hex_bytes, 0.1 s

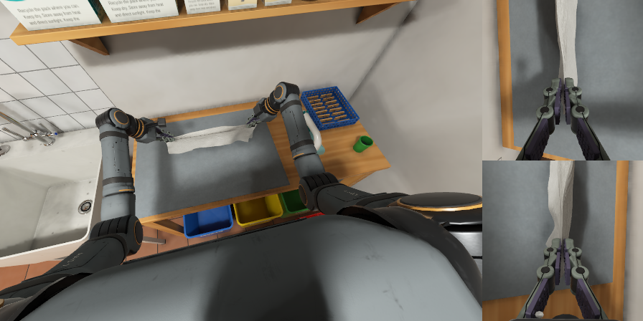R 38 596 505, -48 86 18, -21 -31 93, 2. L -296 595 429, 35 86 37, 21 32 -92, 3. Camera 760, 0 88 47, 100 0 0

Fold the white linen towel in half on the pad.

7E074384D8387FB81AFFF7DD8BB84B7CB7FC7DFF35
